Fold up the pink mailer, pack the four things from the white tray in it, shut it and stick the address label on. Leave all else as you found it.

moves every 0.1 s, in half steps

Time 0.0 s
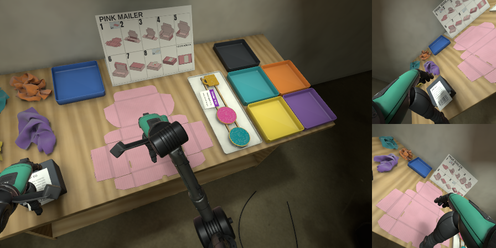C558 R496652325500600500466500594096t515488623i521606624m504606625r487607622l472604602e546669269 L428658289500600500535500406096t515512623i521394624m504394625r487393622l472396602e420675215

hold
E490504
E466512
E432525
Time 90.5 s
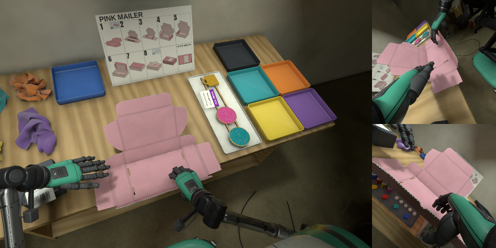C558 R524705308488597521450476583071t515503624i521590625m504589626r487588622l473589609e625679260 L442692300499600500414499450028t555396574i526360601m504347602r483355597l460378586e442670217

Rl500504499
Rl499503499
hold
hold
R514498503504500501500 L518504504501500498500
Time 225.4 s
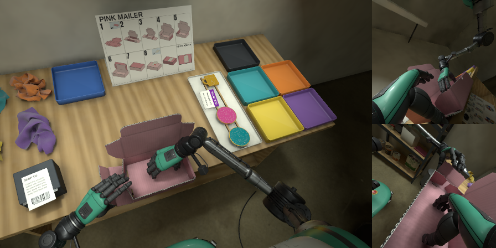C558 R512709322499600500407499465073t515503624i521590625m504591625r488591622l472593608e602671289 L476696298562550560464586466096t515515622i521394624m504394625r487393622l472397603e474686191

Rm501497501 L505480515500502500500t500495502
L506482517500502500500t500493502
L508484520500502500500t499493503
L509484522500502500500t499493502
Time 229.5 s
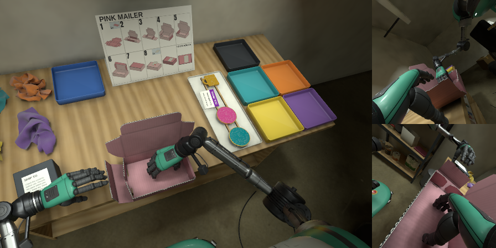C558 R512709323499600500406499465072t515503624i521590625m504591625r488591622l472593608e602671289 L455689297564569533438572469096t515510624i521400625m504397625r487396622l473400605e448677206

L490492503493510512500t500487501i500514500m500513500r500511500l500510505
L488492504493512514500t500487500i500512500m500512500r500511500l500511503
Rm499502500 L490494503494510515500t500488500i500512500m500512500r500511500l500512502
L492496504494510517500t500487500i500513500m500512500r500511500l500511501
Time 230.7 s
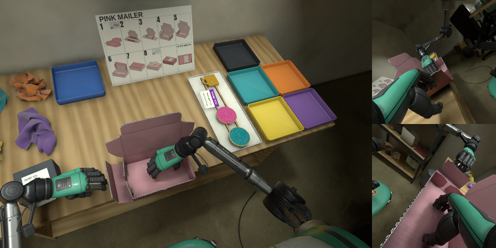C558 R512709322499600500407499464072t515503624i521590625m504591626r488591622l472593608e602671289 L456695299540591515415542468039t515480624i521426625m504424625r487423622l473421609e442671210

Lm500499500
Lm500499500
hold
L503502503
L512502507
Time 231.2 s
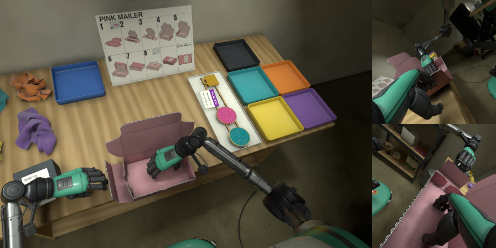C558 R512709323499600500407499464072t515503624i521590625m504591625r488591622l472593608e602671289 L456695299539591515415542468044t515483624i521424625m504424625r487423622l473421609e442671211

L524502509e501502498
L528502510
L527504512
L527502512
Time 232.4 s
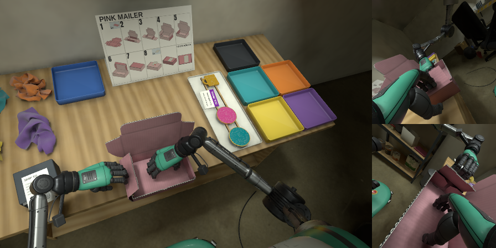C558 R512709323499600500407499464072t515503625i521590625m504591625r488591622l472593608e602671289 L472695305541590516416544469043t515483624i521425625m504424625r487423622l473421609e446674213

L526504512501500496500i500499500
Rm499503501 L527504512501500496500i500498500
L527504512501500496500
L527504512i501496501
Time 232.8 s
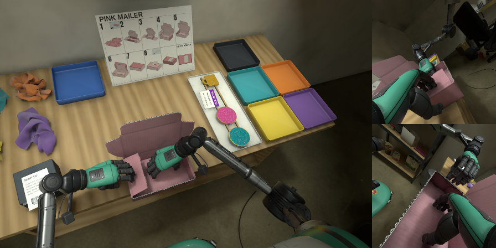C558 R512709322499600500407499464072t515503625i521590625m504590626r488591622l472593608e602671289 L477696307543589516417546469043t515483624i521426625m504424625r487423622l473421609e449676215

L527506512500500500500
Rt502502500 L527506512499500502500
Rm500503500 L524506511499500504500m500499501
L514504507i499501499
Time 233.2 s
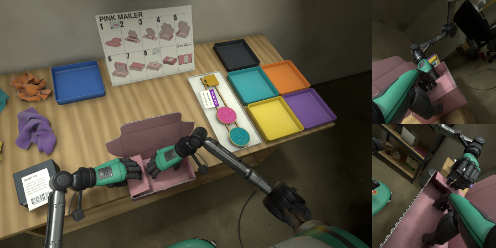C558 R512709322499600500407499464072t515503625i521590625m504590626r488591622l472593608e602671289 L483696309542589516417545469044t515483624i522423626m504424625r487423622l473421609e450677216

Rt502502500
Li500501500
Rt502502500
Rm499503500 L500504500499500502500m500499501
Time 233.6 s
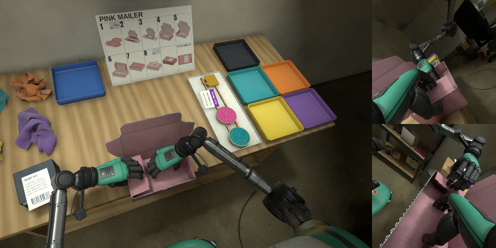C558 R512709323499600500407499464073t515503624i521590625m504591625r488591622l472593608e602671289 L483697309542589516416545469044t515483624i521424625m504424625r487423622l473421609e451677216

L502506501497500508500t500500501
L503508503495500513500
L503508503494500515500
L503510503494500515500
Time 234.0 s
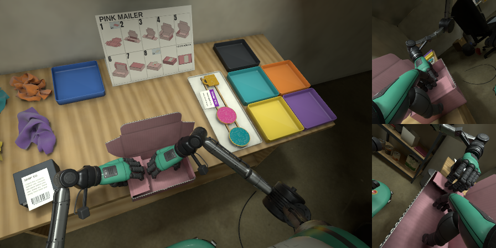C558 R512709323499600500407499464073t515503624i521590625m504591625r488591622l472593608e602671289 L484698309534593514413537467044t515483625i521424626m504424626r487423622l473421609e450676217

L503510503494500515500
L503508503494500515500
Rm500502501 L503508503493500514500
L501510503493500514500m500499500
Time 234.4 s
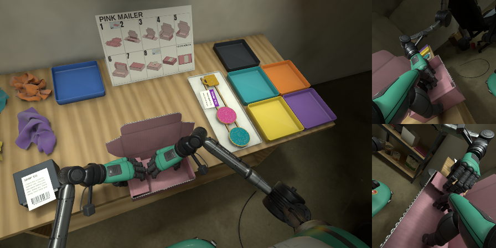C558 R512709323499600500407499464073t515503624i521590625m504591625r488591622l472593608e602671289 L484699310525596510410526466044t515483625i521424626m504424626r487423622l473421609e449675219

L501512503494500515500
L502512501494500515500
Rt502502501m500501501 L501512503494500515500
L499510502495500513500m500501500
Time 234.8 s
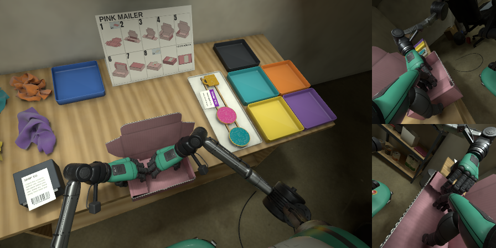C558 R512709323499600500407499464073t515503624i521590625m504591626r488591622l472593608e602671289 L484702309514599506407516465045t515483625i521424626m504422625r487423622l473421609e448674220

L499508502
Li499500500m500502500
hold
Rm500501500
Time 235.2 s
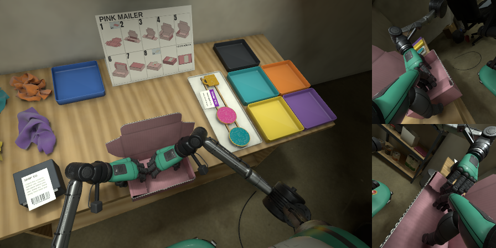C558 R511709323499600500407499464073t515503625i521590625m504591626r488591622l472593608e602671289 L484702309513599506407514465044t515483625i521424625m504423625r487423622l473421609e447674221

L497504501499500504500t500494500m500501500r500505500l500503500
L494512498497500509500m500500499r500506500l500504500
L491518497493500514500t500494499m500500499r500506500l500504500
L489520496492500516500t500494499m500501500r500501500l500504500
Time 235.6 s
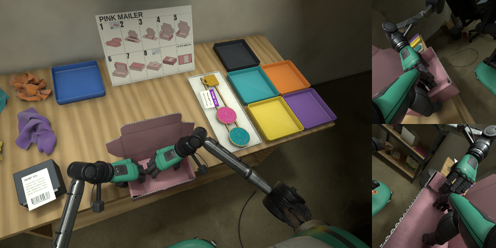C558 R511709323499600500407499464073t515503625i521590625m504591625r488591622l472593608e602671289 L482704309506600503407506465038t515476625i520424626m504423625r487428622l472426609e447673221

Rt502502500m501501500 L488516498494498515500t500495500i501501500m500499501l500504500
L490512498497500509500l500505500
L492508499498500506500t500497500m500499500l500505500
Lt500496500l500505500
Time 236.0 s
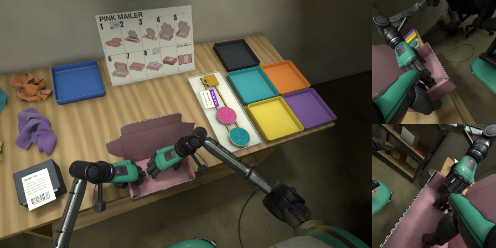C558 R511709323499600500406499465073t515503624i521590625m504591625r488591622l472593608e602671289 L480706308499600501406500465034t515472625i521424626m504422625r487427622l472432609e446672222

Lt500495500l500505500
Ll500503500
Rt501502500 Lt499496500l501500500
Rm500500501 Lt499496500
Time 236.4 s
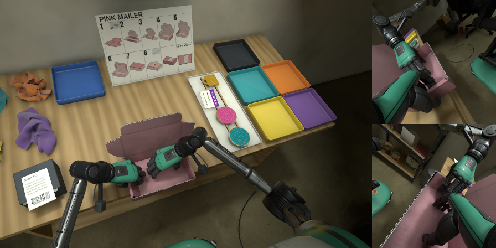C558 R512709323499600500406499465073t515503624i521590625m504592625r488591622l472593608e602671289 L480706308499600501406499465028t515467625i521424626m504422625r487427622l473433610e446672222

Lt500496500
Lt500495500
Lt500499500l500497500
Lt501488495i499507499m500504499r500503499l500494500
Rm500499500 Lt503475488i499515497m500507498r501504499
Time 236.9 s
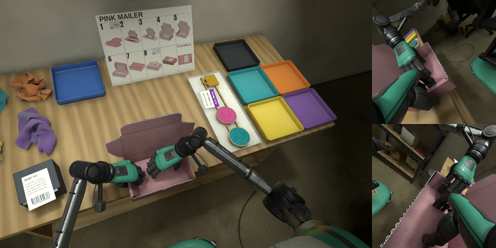C558 R511709323498600500406499465073t515502624i521590625m504591625r488591622l472593608e602671289 L480706308499600501406499465024t515463625i521425625m504423625r487427622l473430610e446672222

Rt501503501 Lt505465481i499520495m500510498r501506499
Lt505469483l500501500
Li500518495r500506499
Rm500501500 Lt504470484r500506499
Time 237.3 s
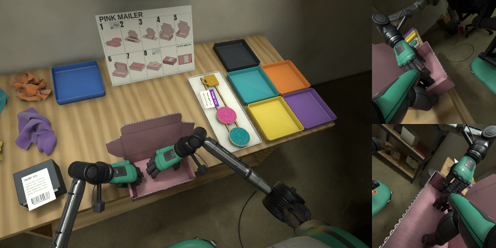C558 R511709322499600500407499465074t515502624i521590625m504590625r488591622l472593608e602671289 L479707308499600500406499465013t515458622i521430625m504429624r488430621l473428610e446672221

Lm500505499l500502499
Rt501505501 Lr500505499
Rt501507501m499503501 Li499513496m500504499l500502500
Lt503475486i499514496
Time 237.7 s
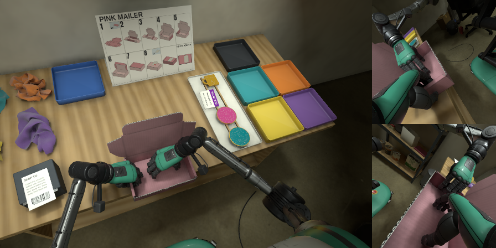C558 R512710323499600500406499465075t515499624i521590625m504589625r488591622l472593608e602671289 L479707308499600500406499465004t516453621i521435624m504433623r488433621l473430609e446672221

Rt501509500 Lt503475487l500502500
Rm500504501 L505494504501500496500
Rt501510500 L503494503503500492500t503474486i499515495m500504499l500502500
L503494503504500489500r500504499
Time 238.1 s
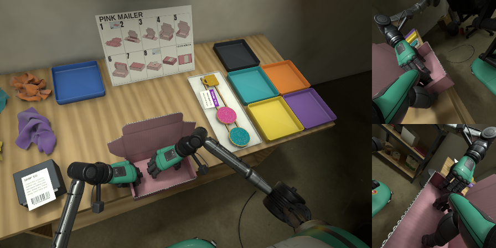C558 R512709323499600500407499465074t515501624i521590625m504590625r488591622l472593608e602671289 L479707308501600501407502465004t515453622i521435624m504433623r487433621l473432609e446672221

Rt501510501m500504502 L503494503505500487500
L503494503505500487500m501505498
Rt500510501 L503492503505500487500
Rm499505501 L503492503507500488500
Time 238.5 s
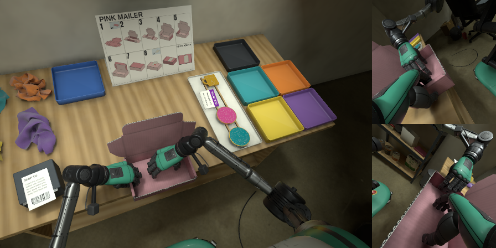C558 R512709323498600500406498465072t515503624i521590625m504589626r488591622l472593608e602671289 L479707308509599503407510465004t515453622i520435624m504434623r487433621l472432609e446673219

L503492503507500488500r501505499
L503490503507500488500t503475486
Rm499506500 L503490503l500502500
hold
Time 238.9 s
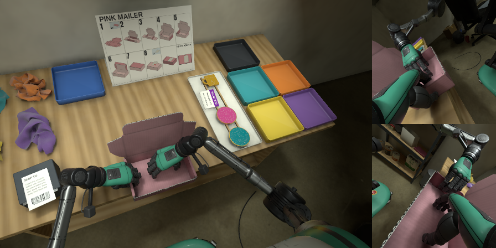C558 R512709323498600500406499465072t515504625i521590625m504590625r488591622l472593608e602671289 L479707308515599506408516465004t515453622i520435624m504434623r488434621l472432610e447674218

Lt503475487r500506498
hold
Lt503476487
Rt500507500m500505501 Li500515495m500505498
L505492504500498500500
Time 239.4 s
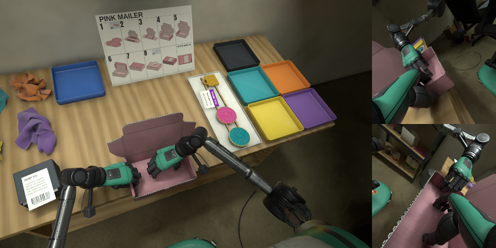C558 R512709323499600500406499465072t515504625i521590625m504591625r488591622l472593608e602671289 L479707307515599506408516465004t515453622i521435624m504434623r487434621l472432610e447674218

L505492504498498506500t503476487r501506498l501502499
L505494504496500511500l501501499
L505494504497500514500l501502499
Rm500504501 L505494504496500516500l500502500
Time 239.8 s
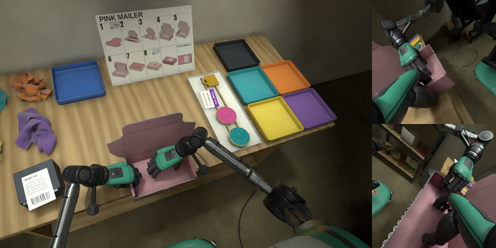C558 R512709323499600500406499465072t515504624i521590625m504592625r488591622l472593608e602671289 L479707307507600503407508465004t515453622i521435624m504434623r488434621l473432609e446673219

Rm500503501 L505496504494500515500t503476488
Rt500506501 L505498504494500515500
L503500503494500515500
L503502503495500513500t503475487i499516495m500506498l500501500
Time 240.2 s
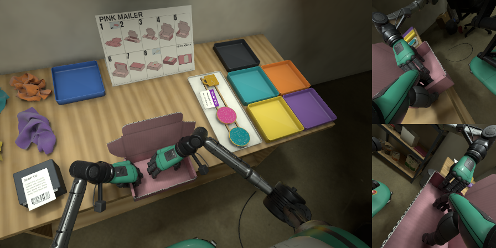C558 R512709323499600500406499465072t515504625i521590625m504592626r488591622l472593608e602671289 L480707307496600499406496465004t515453623i521435624m504434623r488434621l473434609e446672222

Rm500503500
L501502503l500501500
Rt500506500 Lt503474486l500501500
Rm500502500
R501510498t500505500
R501498498
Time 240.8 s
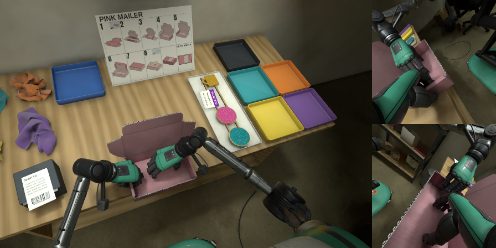C558 R512709323499600500406499465073t515504624i521590625m504592625r488591622l472593608e602671289 L480707308493600498407493465004t515454623i521435624m504435623r488435621l473435609e446671223

R501476498
R500444500m500500501
R500416500t500497500m500498500 Lt502475487m500506498
R501408498t500495500m500497500
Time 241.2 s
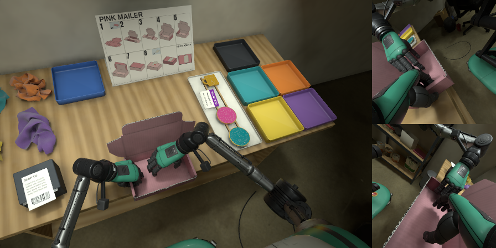C558 R512700322498600499406498465069t515508625i521590625m504593626r488591622l472593608e603669291 L480706308493600498407493465004t515454623i521435625m504435623r488435621l473435609e446671223

R515416501
R553440507 L500500500
R589466512 L499500504
R607482512 L494500515
